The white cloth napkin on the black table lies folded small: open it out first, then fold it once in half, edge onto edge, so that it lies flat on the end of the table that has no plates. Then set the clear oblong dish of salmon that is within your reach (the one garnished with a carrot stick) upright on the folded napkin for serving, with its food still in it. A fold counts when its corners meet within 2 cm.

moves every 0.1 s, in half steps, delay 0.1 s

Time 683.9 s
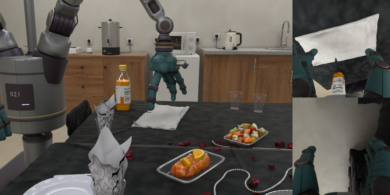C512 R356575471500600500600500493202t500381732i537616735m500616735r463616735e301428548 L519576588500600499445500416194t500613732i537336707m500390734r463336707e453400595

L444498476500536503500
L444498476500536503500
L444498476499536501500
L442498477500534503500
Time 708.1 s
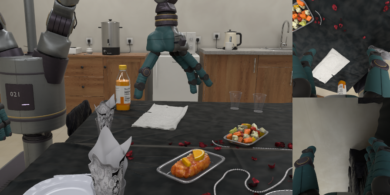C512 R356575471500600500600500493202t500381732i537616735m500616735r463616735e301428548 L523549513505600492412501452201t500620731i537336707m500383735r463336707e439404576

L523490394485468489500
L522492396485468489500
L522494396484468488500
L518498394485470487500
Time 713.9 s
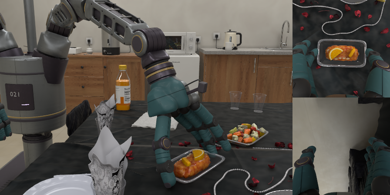C512 R356575471500600500600500493202t500381732i537616735m500616735r463616735e301428548 L533581431535589471435500424186t500611732i537373731m500397736r463357722e436469540

Lm500516503r500511506
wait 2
L496500502
L496494502
L496488502
L496480502t500484504
L492464503t500484504r500509505
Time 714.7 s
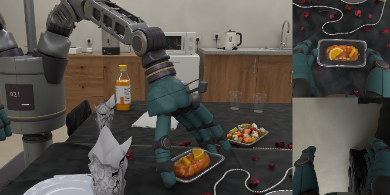C512 R356575471500600500600500493202t500381732i537616735m500616735r463616735e301428548 L533581431535589472435501424185t500611732i537375732m500397736r463361724e436469540

L488450508r500508505
L485442511t500486503m500519503r500507504
L486446512r500507503
L489456512
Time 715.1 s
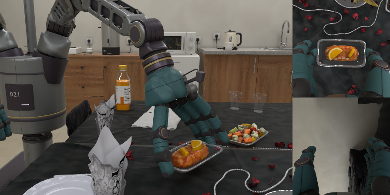C512 R356575471500600500600500493202t500381732i537616735m500616735r463616735e301428548 L530572432535589470435500424185t500609733i537375732m500395735r463373731e432457540

L492468509
L496480507
hold
hold
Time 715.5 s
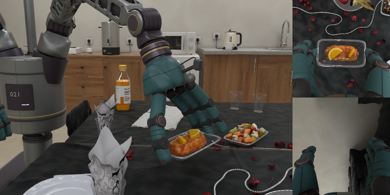C512 R356575471500600500600500493202t500381732i537616735m500616735r463616735e301428548 L529567433535589471435500424185t500608733i537375732m500395735r463377732e431454541

hold
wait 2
L496492502
hold
hold
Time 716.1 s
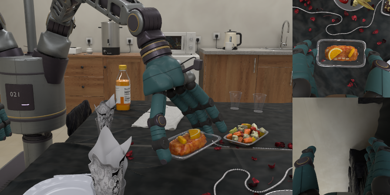C512 R356575471500600500600500493202t500381732i537616735m500616735r463616735e301428548 L529567433534589471435500424185t500608733i537375732m500395735r463377732e431454541

L497494503
hold
L497494506
L495492523500498500500e491496498
L494492546500496500500e483472501
L492492574500494500500e476446508
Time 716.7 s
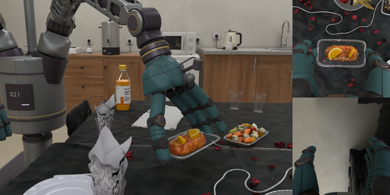C512 R356575471500600500600500493202t500381732i537616735m500616735r463616735e301428548 L529567435535589471436500424185t500608732i537375732m500395735r463377732e430452541

L490492594500492500500
L491494605500490500500
L491494602501490501500
L491496602503490503500
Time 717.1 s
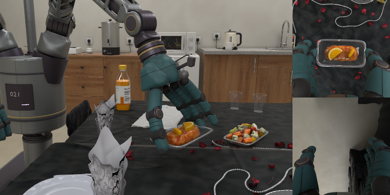C512 R356575471500600500600500493202t500381732i537616735m500616735r463616735e301428548 L528567455537588471440499420185t500608732i537375732m500395735r463377732e424431547

L493494602504490501500
L492494604504490501500
L492494604506490503500
L493496602504490504500
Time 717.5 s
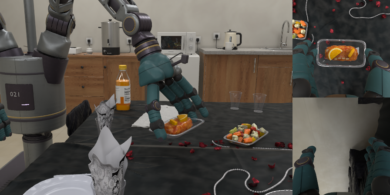C512 R356575471500600500600500493202t500381732i537616735m500616735r463616735e301428548 L526567473539588473444499417185t500608732i537375732m500395735r463377732e423421552

L493496602503488503500
L493496602504490501500
L492494601504490501500
L493496602503490503500
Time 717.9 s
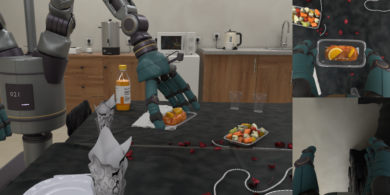C512 R356575471500600500600500493202t500381732i537616735m500616735r463616735e301428548 L525567495540588476450499413185t500608732i537375732m500395735r463377732e425411561

L493496602503490503500
L493496602503490503500
L492496604503490503500
L493496605501490501500
